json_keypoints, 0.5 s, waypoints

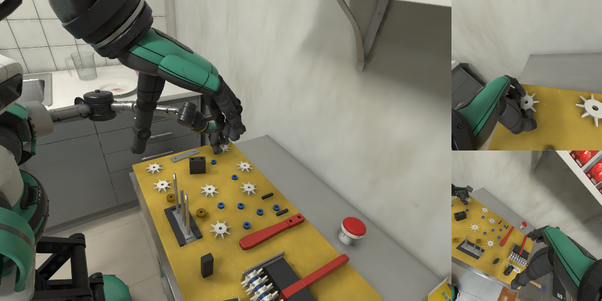R 394 -303 434, 0 0 -100, 100 0 0, 96, tips 15 -12 123, 21 106 124, 4 106 125, -13 107 122, -28 104 102. L 692 94 52, 21 -31 -93, -83 -56 0, 17, tips 18 -23 106, 17 -68 107, 6 -44 71, -10 -40 63, -21 -39 57. Base. Camera 299 -564 613, 42 69 -59, 87 -49 6
{"right": {"points": [393.9, -302.6, 554.4, 335.8, -302.5, 434.4, 451.8, -302.6, 434.4], "thumb": [14.9, -12.0, 123.1], "index": [21.1, 105.6, 124.2], "middle": [3.9, 106.2, 125.3], "ring": [-12.6, 106.7, 121.6], "little": [-28.2, 104.4, 102.2]}, "left": {"points": [666.0, 131.6, 162.9, 676.3, 83.8, 51.8, 706.9, 104.6, 51.8], "thumb": [17.7, -23.5, 105.8], "index": [17.3, -67.5, 106.8], "middle": [6.3, -43.5, 71.0], "ring": [-9.9, -40.0, 63.0], "little": [-20.8, -39.3, 57.0]}, "base": [0.0, 0.0, 0.000]}

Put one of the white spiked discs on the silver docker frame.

{"right": {"points": [394.6, -302.3, 554.3, 336.5, -302.2, 434.3, 452.5, -302.4, 434.2]}, "left": {"points": [658.0, 123.5, 188.4, 674.5, 80.8, 77.1, 691.3, 92.0, 77.1], "thumb": [17.3, -29.1, 104.6], "index": [18.4, -59.5, 105.7], "middle": [6.3, -43.6, 65.0], "ring": [-9.8, -40.3, 57.6], "little": [-20.9, -39.9, 52.7]}}
